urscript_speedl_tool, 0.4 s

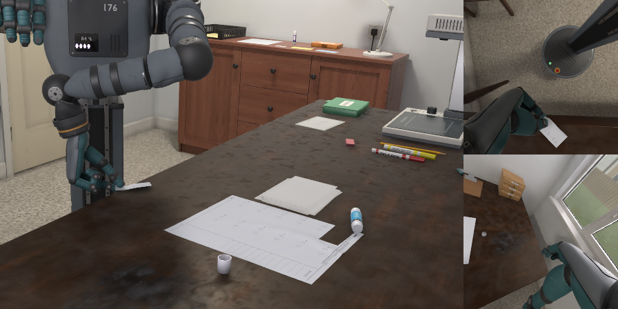R -281 90 822, 0 100 0, 28 0 -96, 96, tips 15 -12 123, 21 106 124, 4 106 125, -13 107 122, -28 104 102. L -215 416 1057, 81 57 13, 56 -82 10, 0, tips 15 -39 125, 16 -53 126, 6 -44 67, -10 -41 60, -22 -40 54. Camera 420, 2 30 95, 100 -6 0

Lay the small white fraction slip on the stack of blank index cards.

speedl(in_tool([0.000, 0.000, 0.000, 0.00, 0.00, 0.00]), a=5) # right
rq_move(0) # right
set_thumb([0.000, 0.000, 0.000]) # right
set_index([0.000, 0.000, 0.000]) # right
set_middle([0.000, 0.000, 0.000]) # right
set_ring([0.000, 0.000, 0.000]) # right
set_little([0.000, 0.000, 0.000]) # right
speedl(in_tool([-0.003, 0.041, -0.024, 0.00, 0.00, 0.00]), a=5) # left
rq_move(255) # left
set_thumb([0.000, 0.000, 0.000]) # left
set_index([0.000, 0.000, 0.000]) # left
set_middle([0.000, 0.000, 0.000]) # left
set_ring([0.000, 0.000, 0.000]) # left
set_little([0.000, 0.000, 0.000]) # left
